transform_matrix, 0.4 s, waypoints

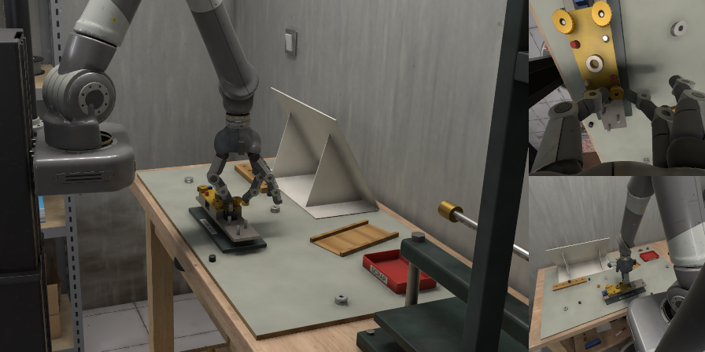R 422 99 107, 0 0 -100, 100 -8 0, 25, tips 0 -26 176, 30 95 176, 0 23 178, -30 95 176. Base. Camera 54 -1498 707, 25 91 -32, 97 -25 3
matrix: 0.082 0.997 0.005 0.422 0.997 -0.082 0.002 0.099 0.003 0.005 -1.000 0.107; gripper: 0.025; thumb: 0.000 -0.026 0.176; index: 0.030 0.095 0.176; middle: 0.000 0.023 0.178; ring: -0.030 0.095 0.176
base: 0.000 0.000 0.000

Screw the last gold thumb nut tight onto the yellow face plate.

matrix: -0.372 0.928 0.005 0.422 0.928 0.372 0.004 0.099 0.002 0.006 -1.000 0.108; gripper: 0.027; index: 0.030 0.118 0.162; middle: 0.000 0.024 0.178; ring: -0.030 0.118 0.162
